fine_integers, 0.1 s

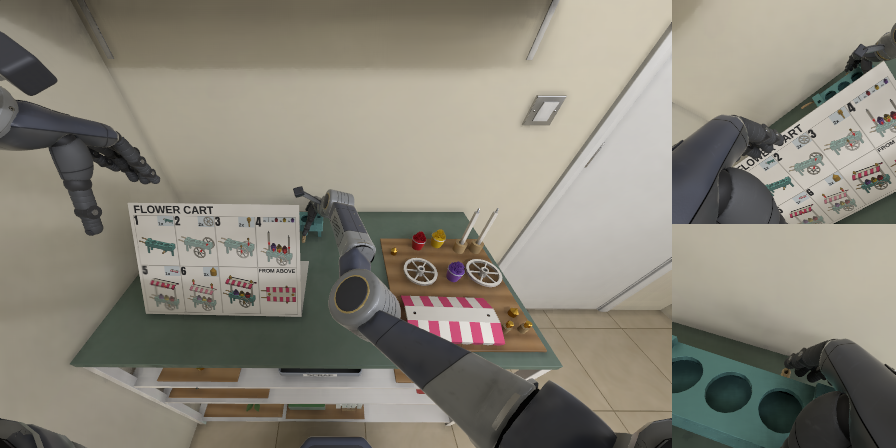R 742 101 74, 8 47 -88, 100 -4 7, 96, tips 15 -12 123, 21 106 124, 4 106 125, -13 107 122, -28 104 102. L 392 301 414, 0 0 -100, -100 0 0, 96, tips 15 12 123, 21 -106 124, 4 -106 125, -13 -107 122, -28 -104 102. Base. Head 0 41. Camera 118 2 607, 75 0 -66, 0 -100 0
74165,10149,7383,-19950,-19521,-5705,9600,1494,-1200,12307,2111,10567,12423,395,10621,12530,-1254,10671,12162,-2816,10437,10222,39214,30130,41399,22195,-22208,7,9600,1501,1199,12308,2111,-10567,12423,400,-10620,12530,-1256,-10691,12154,-2816,-10436,10223,0,0,0,-3,7214

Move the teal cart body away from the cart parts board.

74117,10081,7366,-19951,-19521,-5703,9600,1494,-800,12407,2111,10067,12523,395,10121,12530,-1254,10171,12162,-2816,10137,10422,39214,30129,41399,22190,-22203,9,9600,1500,1198,12308,2111,-10567,12423,400,-10620,12530,-1256,-10691,12154,-2816,-10436,10223,-1,8,1,-1,7216
